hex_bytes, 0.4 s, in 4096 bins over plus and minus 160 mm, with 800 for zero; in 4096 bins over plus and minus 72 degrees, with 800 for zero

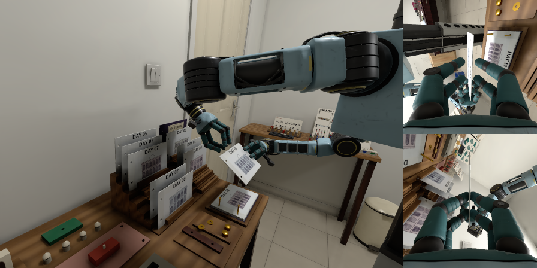R 207 275 714, -63 -9 -77, 48 -83 -30, 0, tips 18 -5 130, 19 6 130, -19 5 130, -19 -6 130. L 97 226 651, 66 64 -39, -55 77 33, 16, tips 18 16 130, 19 -16 131, -19 -16 131, -19 15 130. Base. Camera 454, 2 28 96, 100 -8 0

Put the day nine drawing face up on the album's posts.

8C46AA7A789681C94FFFF80080080080080080080080080080080080082A7C17E75588067FCDAF8007B480A80084F7FF8008447FF8007C4801800800800
